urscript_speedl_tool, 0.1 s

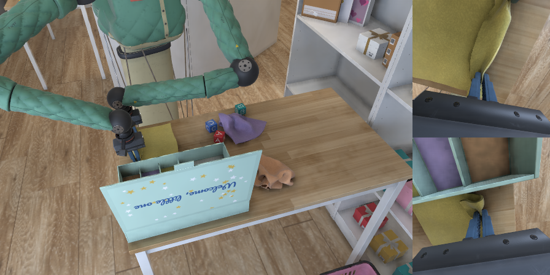R -322 944 889, 10 99 3, -96 11 -27, 7. L -353 943 1029, 10 99 3, -96 10 -27, 6. Base. Camera 962, -3 68 73, 100 4 0

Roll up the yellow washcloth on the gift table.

speedl(in_tool([-0.001, -0.004, 0.001, 0.00, 0.00, 0.00]), a=5) # right
rq_move(240) # right
speedl(in_tool([0.000, -0.008, 0.000, 0.00, 0.00, 0.00]), a=5) # left
rq_move(241) # left
set_base([0.000, 0.000, 0.00])
